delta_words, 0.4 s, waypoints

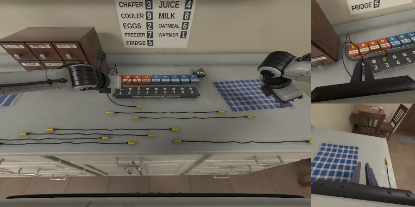R 547 364 310, 71 70 1, 2 0 -100, 17. L -189 374 442, 5 70 71, 100 0 -8, 9. Base. Head 0 50. Camera 451, 0 77 64, 100 0 0

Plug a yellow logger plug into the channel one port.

L down 7 away 1 tipaway 0 close 9 B500500500
